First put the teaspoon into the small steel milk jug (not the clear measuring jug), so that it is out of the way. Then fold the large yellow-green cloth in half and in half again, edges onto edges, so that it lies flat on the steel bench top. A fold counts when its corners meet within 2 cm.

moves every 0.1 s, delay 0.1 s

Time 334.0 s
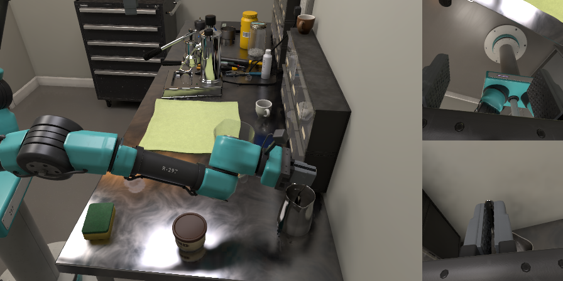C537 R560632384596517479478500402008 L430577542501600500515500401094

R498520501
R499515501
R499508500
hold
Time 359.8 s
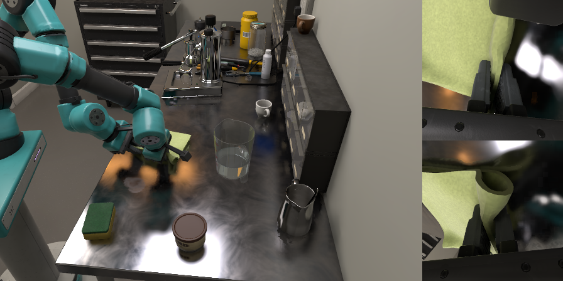C537 R462666448505588547472546416012 L441664454556579525472546416012

R499497495499500500500 L498497495499500501500
R498496494498500501520 L498496494498500501521
R498495494497500501500 L498495494497500501500
R498493493497500501515 L498493494497500501515
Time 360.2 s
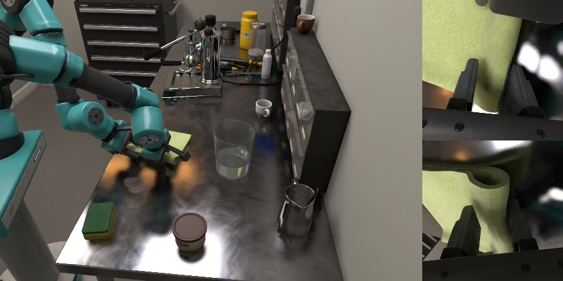C537 R461665445504589545471544415042 L440663451555580523471543415043

R496486489494500502500 L497485489494500502500
R495476484491500503505 L495476485491500503505
R494466483490500503500 L494467487491500503500
R494462484492500503500 L494462493493500502500
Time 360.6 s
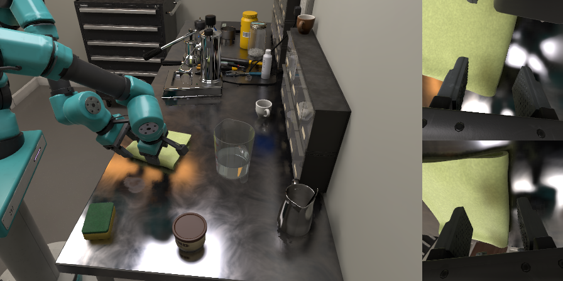C537 R459655439501594534470533410055 L438653446552584514470533410054

R494453484 L491455503496500501500
R495447480498500500503 L488451514498500501503
R494451472499500500500 L484455528
R493461465 L481463539
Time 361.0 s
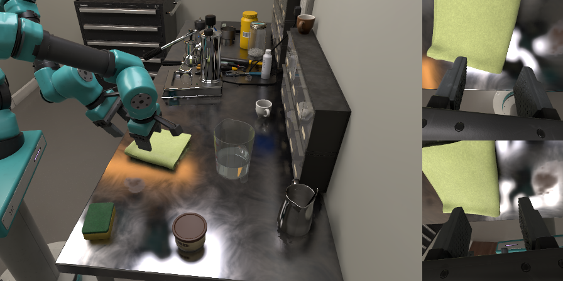C537 R456634430500595530470529409058 L433633452551586510469528409057

R492467458 L478468545
R492471458 L477473546
R494478464 L481480539
R496485475500500500505 L487486528500500500505
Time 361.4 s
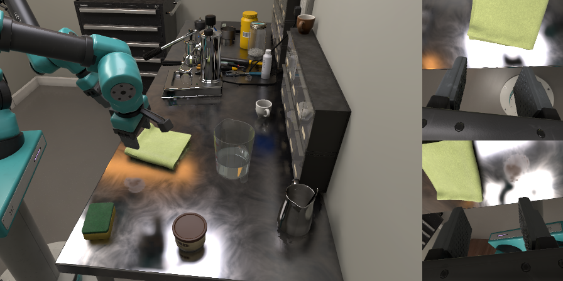C537 R453621413500595531470529409058 L424621471551586510469528409057

R498492486 L494493515
L498498506
R501501500500500501497 L500500500501499500497
hold
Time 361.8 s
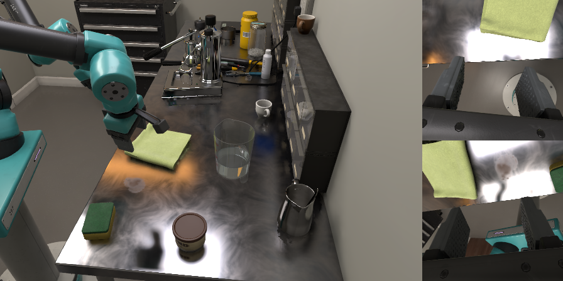C537 R453619409499595531470529409063 L422620475551585510469528409062

hold
hold
hold
hold
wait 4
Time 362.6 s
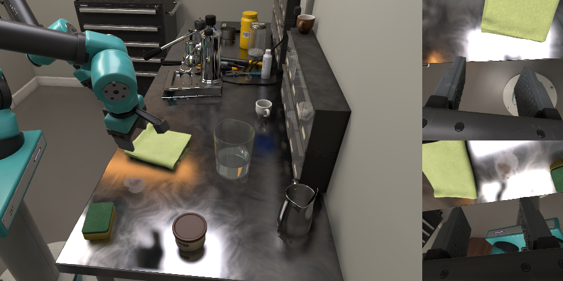C537 R453619409499595531470529409060 L422619474551585510470529409059

hold
hold
hold
hold
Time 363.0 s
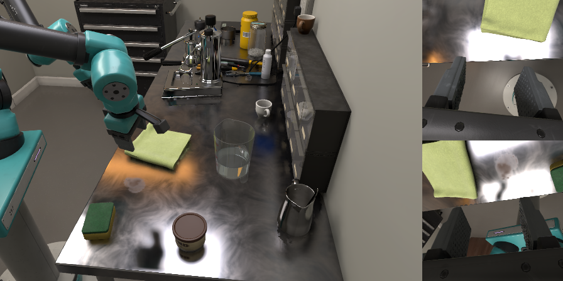C537 R453619409499595531470529409060 L422619474551585510470529409059

hold
hold
hold
hold
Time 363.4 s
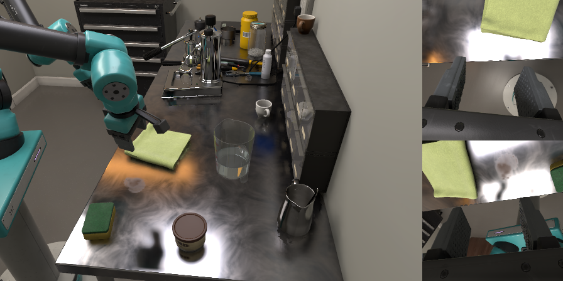C537 R453619409499595531470529409060 L422619475551585510470529409059

done
